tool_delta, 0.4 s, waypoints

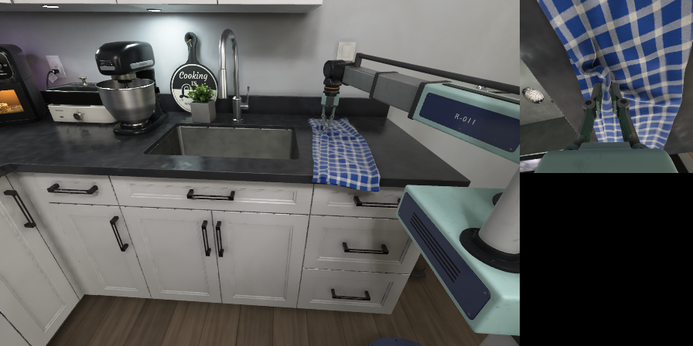R 310 348 1078, 1 100 2, 96 0 -28, 15. Base. Camera 1314, 0 50 87, 100 -1 0

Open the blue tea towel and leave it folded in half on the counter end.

R503497474501500474503 B500499500
